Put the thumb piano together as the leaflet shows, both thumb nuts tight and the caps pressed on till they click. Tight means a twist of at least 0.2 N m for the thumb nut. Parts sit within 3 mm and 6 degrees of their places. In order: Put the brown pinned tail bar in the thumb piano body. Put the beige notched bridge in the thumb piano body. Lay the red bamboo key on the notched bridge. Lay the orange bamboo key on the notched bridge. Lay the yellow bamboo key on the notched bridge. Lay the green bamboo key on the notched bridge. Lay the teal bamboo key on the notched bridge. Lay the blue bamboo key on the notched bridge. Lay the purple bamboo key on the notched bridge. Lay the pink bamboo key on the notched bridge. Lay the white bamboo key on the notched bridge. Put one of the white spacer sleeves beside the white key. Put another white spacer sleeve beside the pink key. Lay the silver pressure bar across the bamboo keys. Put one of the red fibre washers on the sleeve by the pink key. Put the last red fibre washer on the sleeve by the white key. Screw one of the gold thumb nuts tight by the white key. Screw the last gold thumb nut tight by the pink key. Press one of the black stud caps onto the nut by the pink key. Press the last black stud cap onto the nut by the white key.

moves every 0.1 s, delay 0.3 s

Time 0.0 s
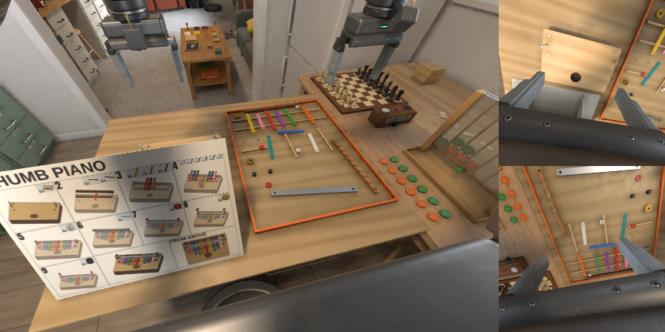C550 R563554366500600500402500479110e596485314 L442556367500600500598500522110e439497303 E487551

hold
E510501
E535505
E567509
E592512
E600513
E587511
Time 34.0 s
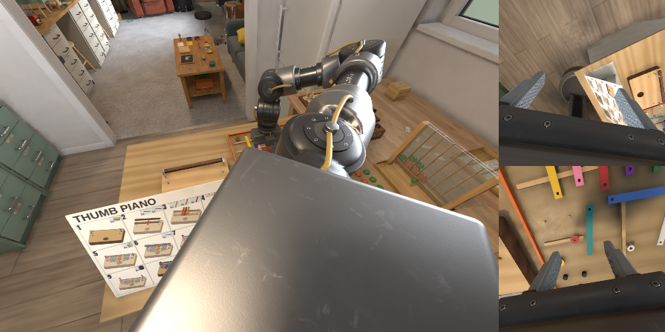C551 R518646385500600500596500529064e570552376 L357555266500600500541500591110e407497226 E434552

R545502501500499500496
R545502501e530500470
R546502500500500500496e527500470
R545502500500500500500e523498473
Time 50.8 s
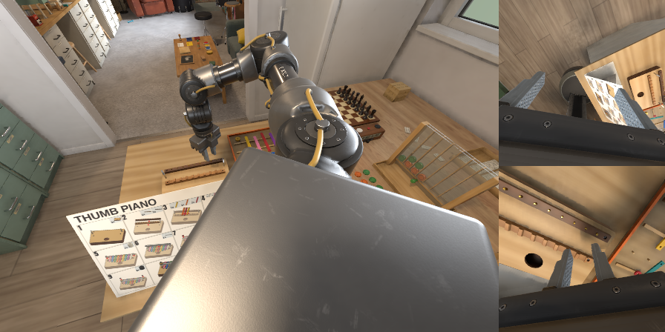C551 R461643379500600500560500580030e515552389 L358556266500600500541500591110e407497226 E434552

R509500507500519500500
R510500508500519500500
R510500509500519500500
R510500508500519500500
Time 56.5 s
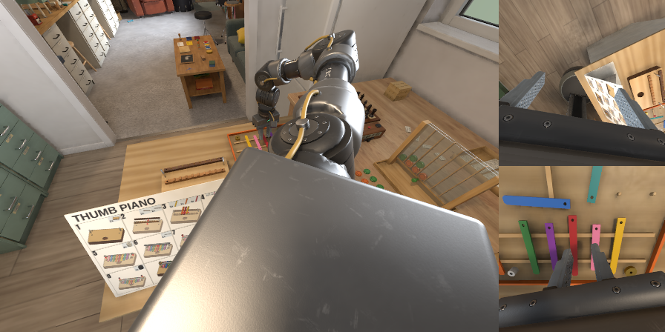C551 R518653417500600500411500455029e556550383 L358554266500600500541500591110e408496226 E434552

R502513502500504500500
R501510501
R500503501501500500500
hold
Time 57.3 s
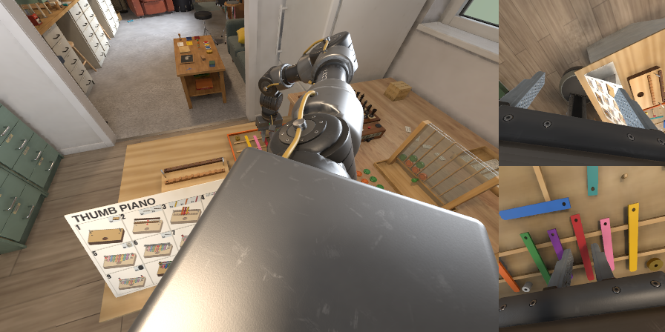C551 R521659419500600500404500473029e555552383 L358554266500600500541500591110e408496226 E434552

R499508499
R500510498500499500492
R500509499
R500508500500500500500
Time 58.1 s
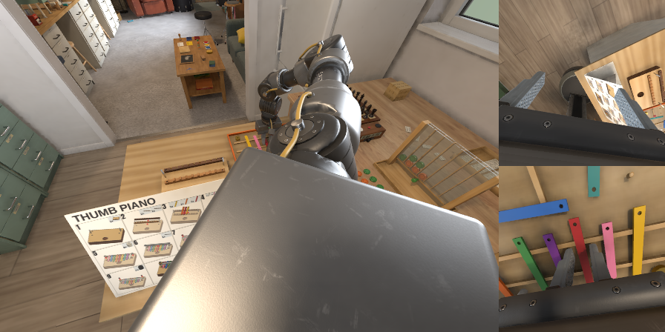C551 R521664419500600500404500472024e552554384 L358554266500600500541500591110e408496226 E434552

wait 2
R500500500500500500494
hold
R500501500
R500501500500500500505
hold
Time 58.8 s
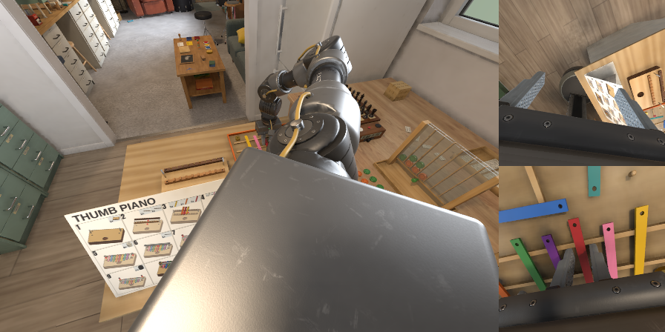C551 R521665419500600500404500472024e552554384 L358554266500600500541500591110e408496226 E434552

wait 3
R500499500500500500481
hold
hold
R500500499
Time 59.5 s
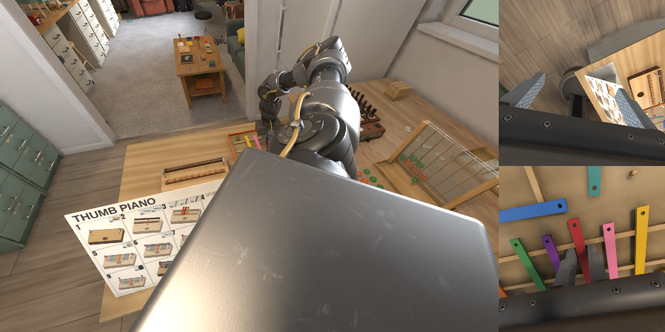C551 R521665419500600500404500472018e551555384 L358554266500600500541500591110e408496226 E434552

hold
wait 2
R500489500
R499479499500499500500
R495472497500494500500
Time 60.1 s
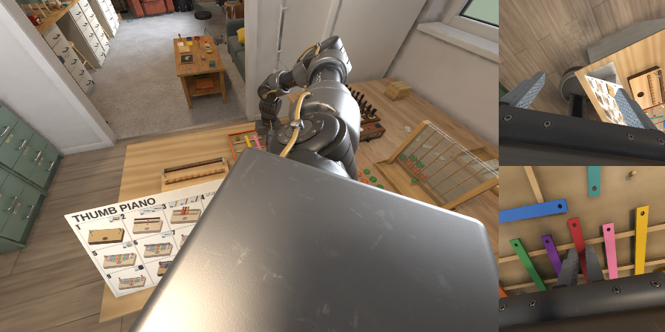C551 R521665419500600500404500472013e551555384 L358554266500600500541500591110e408496226 E434552

R491472494500488500500
R486479491500484500500
R484487491500483500500
R483492491499482500500
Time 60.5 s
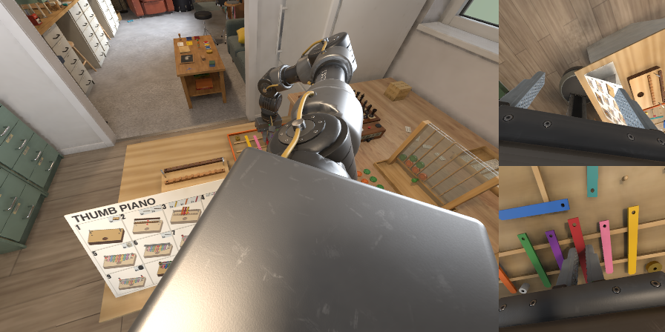C551 R520658419500600500405500469013e555552383 L358554266500600500541500591110e408496226 E434552

R483493491500482500500
R484494490500481500500
R484493490500482500500
R485493490500482500500
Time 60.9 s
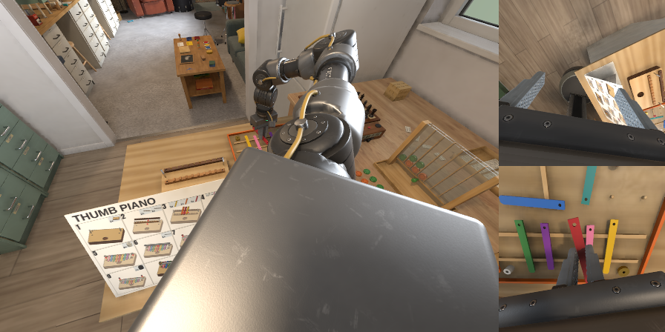C551 R515651416500600500413500450013e555550383 L358554266500600500541500591110e408496227 E434552

R483493491500482500500
R484494490500482500500
R484494490500482500500
R484493490500481500500
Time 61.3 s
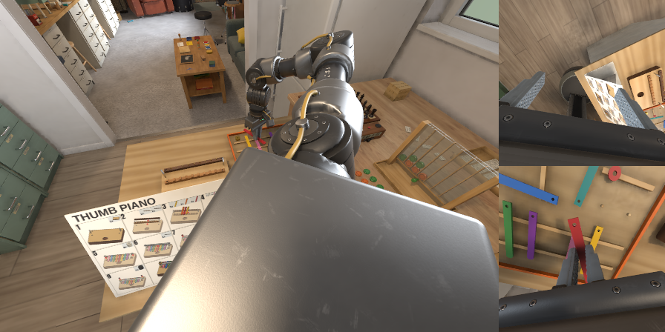C551 R508649412500600500430500429013e554551383 L358554266500600500541500591110e408496226 E434552

R483493490499482500500
R484493491500482499500
R484494491500482500500
R484495491500482500500
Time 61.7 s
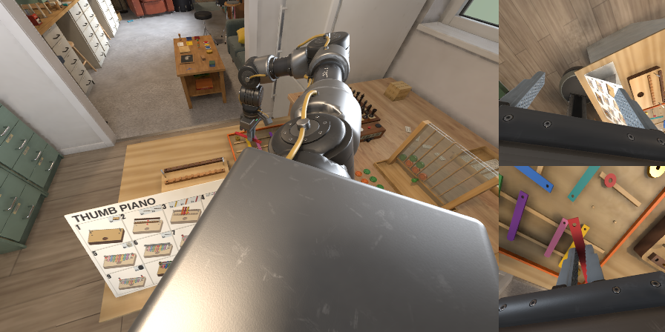C551 R501646407499600500454500411013e551551384 L358554266500600500541500591110e408496226 E434552

R484495491500482500500
R484495490500482500500
R485496489500482500500
R485497489500481500500
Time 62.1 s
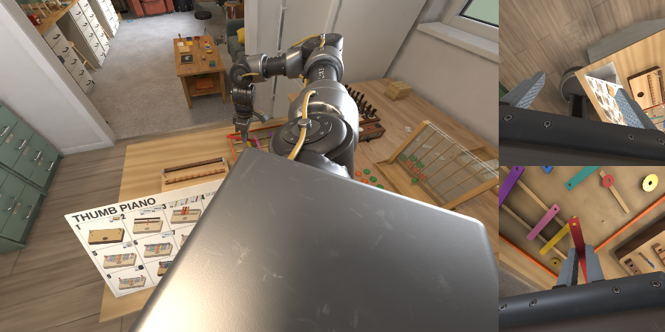C551 R494643403500600500479500402013e547552385 L358554266500600500541500591110e408496226 E434552

R484497489500481500500
R484498489500482500500
R485499489500483500500e487500503
R491499493500489500500
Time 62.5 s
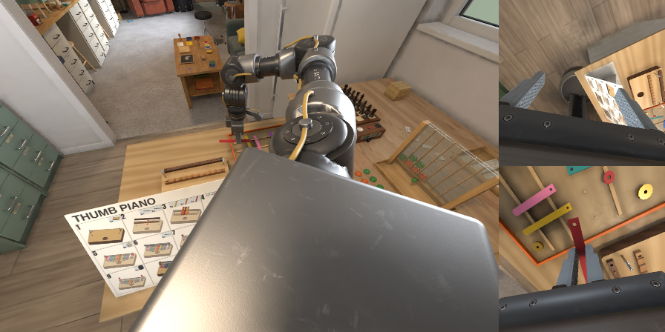C551 R487642399500600500506500400013e543553386 L358554266500600500541500591110e408496226 E434552

hold
hold
hold
R494500495500493500500
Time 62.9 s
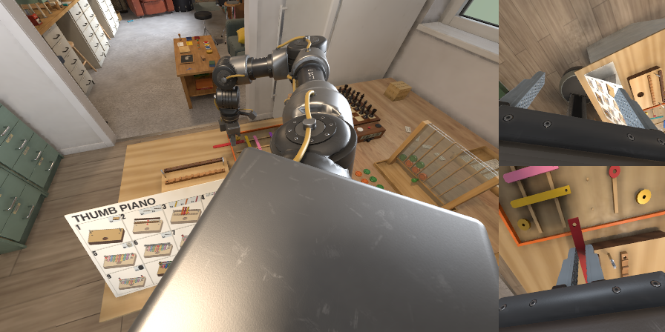C551 R482641395500600500528500404013e538554387 L358554266500600500541500591110e408496226 E434552

R486500490500485500500
R482500488500482500500
R483499489500482500500
R484499489500482500500
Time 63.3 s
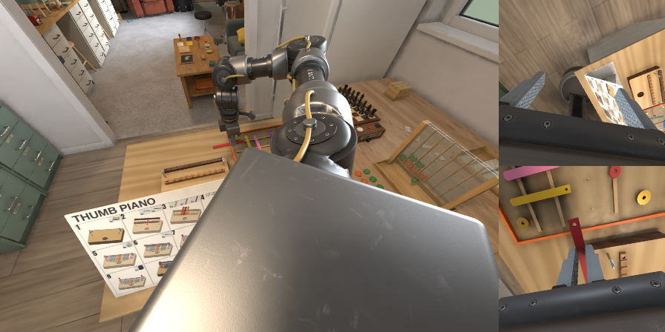C551 R481641394500600500532500405013e537554387 L358554266500600500541500591110e408496226 E434552

R484500489500481500500e483499502
R484500489500482500500e483496502
R484499489500482500500e484495501
R484500488500482500500e483495501
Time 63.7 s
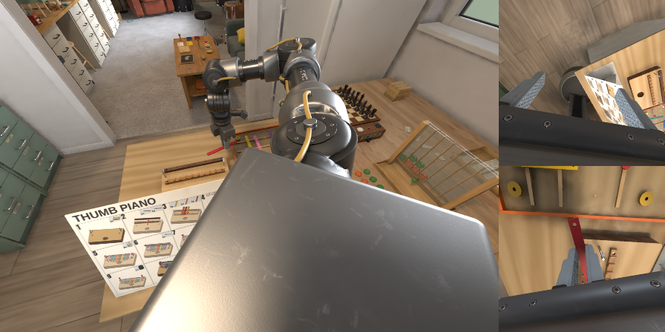C551 R475641390500600500553500415013e532555388 L358555266500600500541500591110e408496226 E434552

R484500488500481500500e481494501
R484500488500482500500e483495500
R485499489500482500500e483496500
R485500488500482500500e482494500
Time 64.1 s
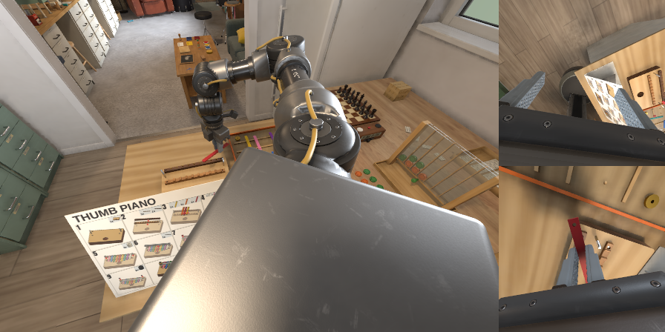C551 R467641385500600500576500435013e524554389 L358555266500600500541500591110e408496226 E434552

R485500488500482500500e482494499
R484499488500482500500e481495499
R485499489500482500500
R484500489500482500500
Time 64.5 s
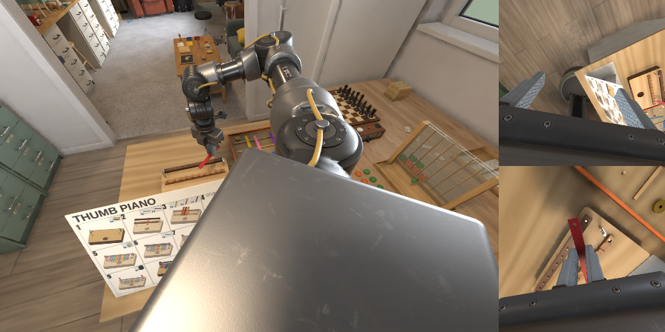C551 R461641380500600500590500457013e516551389 L358554266500600500541500591110e408496227 E434552

R484500489500482500500
R485500489500482500500
R485500489500481501500
R485502489500482501500
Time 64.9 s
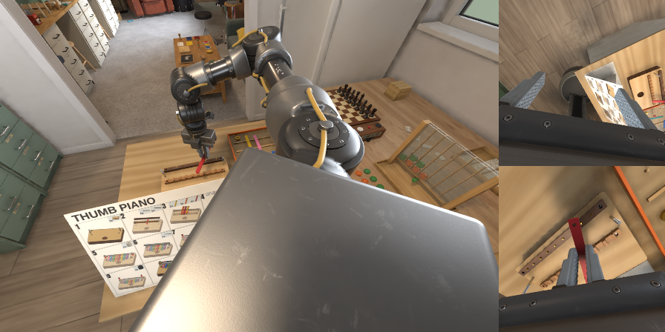C551 R454640376500600500599500483013e509550388 L358554266500600500541500591110e408496227 E434552

R486506489500483500500
R489513491500486500500
R491520494500489500500
R495521497500494500500
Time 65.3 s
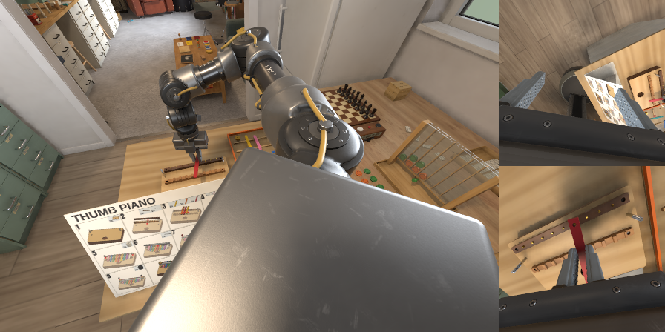C551 R448641371500600500600500510013e502550387 L358554266500600500541500591110e408496227 E434552

R498517499
R500510499
hold
hold
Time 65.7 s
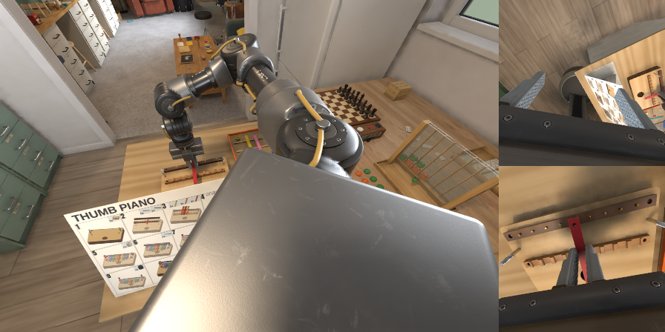C551 R444647368500600500597500525013e496554385 L358554266500600500541500591110e408496227 E434552

hold
R500500500
R500502500
R500503499
